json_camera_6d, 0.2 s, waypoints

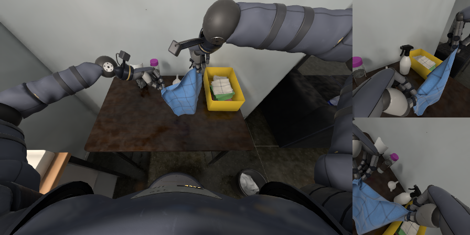R 84 -192 465, 20 43 88, -30 -83 47, 0, tips 15 42 126, 22 51 126, 4 49 127, -13 47 121, -27 49 109. L -71 -142 548, 65 63 43, -42 77 -48, 0, tips 16 -43 122, 20 -57 125, 4 -55 124, -13 -52 121, -27 -54 109. Base. Head 0 57. Camera 1301, 0 -54 -84
{"right": {"position": [0.084, -0.192, 0.465], "rotation": [-0.934, 0.356, 0.035, -0.299, -0.831, 0.470], "gripper": 0.000, "thumb": [0.015, 0.042, 0.126], "index": [0.022, 0.051, 0.126], "middle": [0.004, 0.049, 0.127], "ring": [-0.013, 0.047, 0.121], "little": [-0.027, 0.049, 0.109]}, "left": {"position": [-0.071, -0.142, 0.548], "rotation": [0.632, -0.129, -0.764, -0.425, 0.767, -0.481], "gripper": 0.000, "thumb": [0.016, -0.043, 0.122], "index": [0.020, -0.057, 0.125], "middle": [0.004, -0.055, 0.124], "ring": [-0.013, -0.052, 0.121], "little": [-0.027, -0.054, 0.109]}, "base": [0.000, 0.000, 0.000], "head": [0.002, 1.001]}

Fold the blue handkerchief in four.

{"right": {"position": [0.081, -0.198, 0.462], "rotation": [-0.918, 0.390, 0.078, -0.306, -0.819, 0.485], "gripper": 0.000, "thumb": [0.017, 0.060, 0.120], "index": [0.020, 0.040, 0.122], "middle": [0.005, 0.044, 0.124], "ring": [-0.013, 0.047, 0.121], "little": [-0.027, 0.049, 0.109]}, "left": {"position": [-0.062, -0.139, 0.558], "rotation": [0.558, -0.196, -0.807, -0.419, 0.773, -0.477], "gripper": 0.000, "thumb": [0.017, -0.050, 0.119], "index": [0.020, -0.049, 0.123], "middle": [0.004, -0.054, 0.123], "ring": [-0.013, -0.053, 0.121], "little": [-0.027, -0.055, 0.109]}, "base": [0.000, 0.000, 0.000], "head": [0.001, 1.001]}
